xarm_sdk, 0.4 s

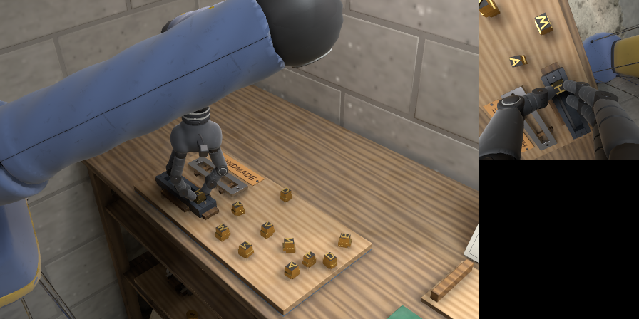R 535 -45 71, -9 -2 -100, -97 24 8, 17, tips 0 -18 177, 15 17 179, -15 25 178. Camera 226 -997 829, 33 75 -57, 90 -44 -6
arm.set_servo_cartesian([535.3, -44.8, 71.1, 175.2, -2.4, -104.0])
arm.set_gripper_position(94)
arm.move_thumb(0.0, -18.4, 176.5)
arm.move_index(15.2, 16.8, 178.7)
arm.move_middle(-15.2, 24.9, 178.5)

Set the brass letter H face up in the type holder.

arm.set_servo_cartesian([538.0, -45.6, 64.7, 174.9, -2.5, -104.0])
arm.set_gripper_position(9)
arm.move_thumb(0.0, -17.4, 176.5)
arm.move_index(15.2, 12.7, 177.7)
arm.move_middle(-15.2, 24.7, 178.4)
